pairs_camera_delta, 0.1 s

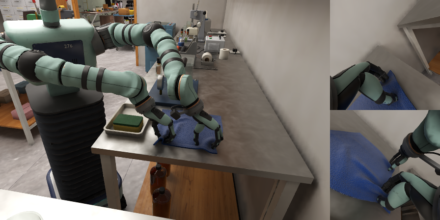R -7 91 690, -1 86 51, 93 20 -31, 12, tips 14 29 102, 18 51 104, 4 57 104. L 133 109 663, -3 89 45, -97 -13 19, 38, tips 13 -11 105, 18 -61 105, 4 -61 105. Camera 427, 3 -87 -48

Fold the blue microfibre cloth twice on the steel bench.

R: position x=+0 y=+3 z=+1 rotation rx=+0.2 ry=-0.1 rz=+0.2 grip=-5 thumb thumb_x=+0 thumb_y=+3 thumb_z=+0 index index_x=+0 index_y=-3 index_z=+0 middle middle_x=+0 middle_y=-3 middle_z=+0 | L: position x=-4 y=+3 z=+3 rotation rx=+0.2 ry=-0.1 rz=+0.2 grip=-9 thumb thumb_x=+0 thumb_y=-4 thumb_z=+0 index index_x=+0 index_y=+6 index_z=+0 middle middle_x=+0 middle_y=+5 middle_z=+0
